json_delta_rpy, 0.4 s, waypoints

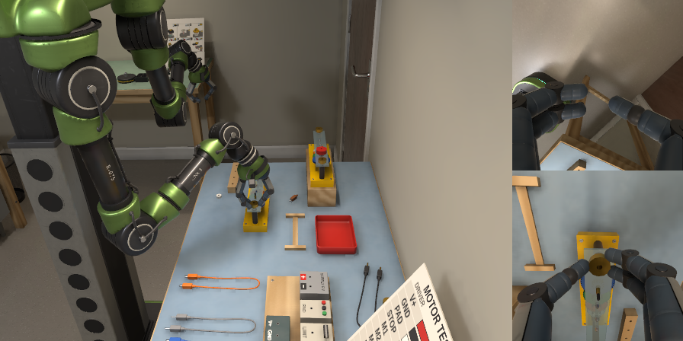R 376 66 102, -3 2 -100, -99 -12 2, 18, tips 0 -18 145, 12 17 147, -12 18 147. L 100 759 142, 0 0 -100, 85 53 0, 22, tips 0 20 130, 12 -19 130, -12 -19 131. Base. Camera 499 -1005 851, -9 85 -51, 100 7 -5

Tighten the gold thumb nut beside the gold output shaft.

{"right": {"position": {"x": 0.5, "y": 0.8, "z": 0.3}, "rotation": {"roll": -0.7, "pitch": 0.1, "yaw": -21.7}, "grip": 0.02, "thumb": {"thumb_x": 0.0, "thumb_y": 4.1, "thumb_z": -1.4}, "index": {"index_x": 0.0, "index_y": -3.3, "index_z": -1.1}, "middle": {"middle_x": 0.0, "middle_y": -4.4, "middle_z": -1.1}}, "left": {"position": {"x": -0.2, "y": -0.1, "z": 0.1}, "grip": 0.18, "thumb": {"thumb_x": 0.0, "thumb_y": 0.1, "thumb_z": -0.1}, "index": {"index_x": 0.0, "index_y": -0.1, "index_z": -0.1}, "middle": {"middle_x": 0.0, "middle_y": -0.1, "middle_z": -0.1}}}
